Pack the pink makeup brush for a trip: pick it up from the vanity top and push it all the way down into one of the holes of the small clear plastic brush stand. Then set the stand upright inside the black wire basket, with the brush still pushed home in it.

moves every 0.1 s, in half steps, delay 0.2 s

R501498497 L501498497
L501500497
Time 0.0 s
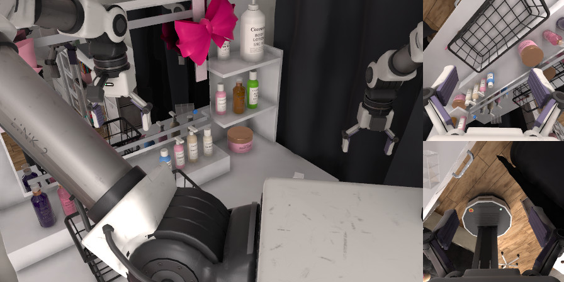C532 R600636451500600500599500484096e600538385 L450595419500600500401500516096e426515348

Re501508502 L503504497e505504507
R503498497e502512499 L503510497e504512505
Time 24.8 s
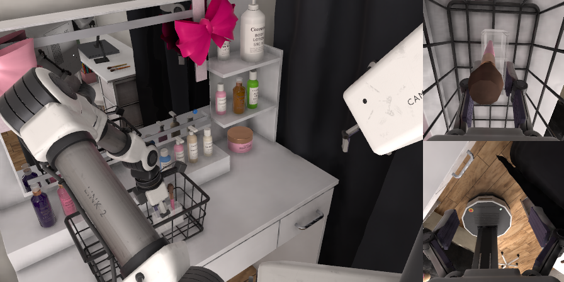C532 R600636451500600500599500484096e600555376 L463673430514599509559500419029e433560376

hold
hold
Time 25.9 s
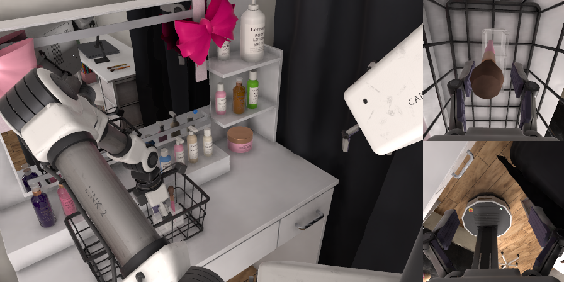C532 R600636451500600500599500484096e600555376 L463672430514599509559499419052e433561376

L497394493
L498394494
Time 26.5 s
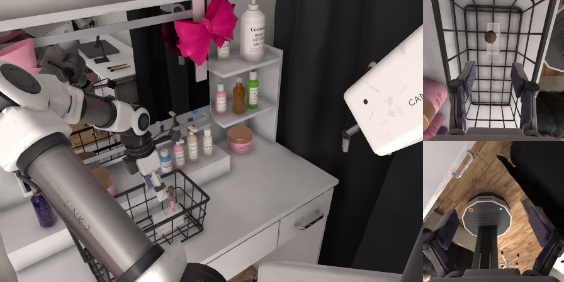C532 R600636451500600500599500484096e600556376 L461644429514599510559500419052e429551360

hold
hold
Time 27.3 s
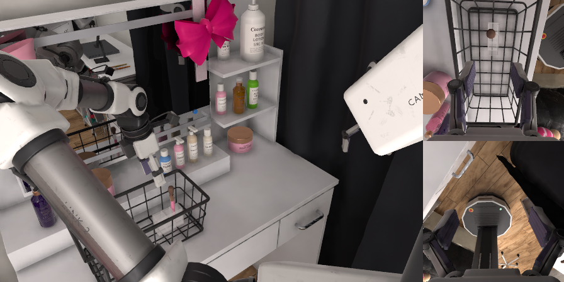C532 R600636451500600500599500484096e600556376 L461636429514599509559499419052e430547356

hold
hold
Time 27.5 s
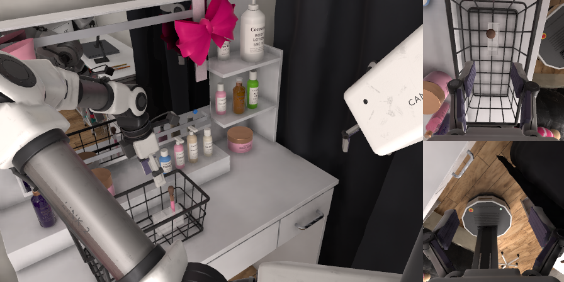C532 R600636451500600500599500484096e600556376 L461636429514599509558499419052e431547356

hold
hold
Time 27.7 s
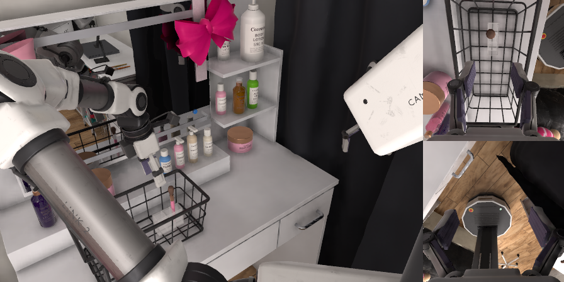C532 R600636451500600500599500484096e600556376 L461636429514599509558499419052e431547356

done
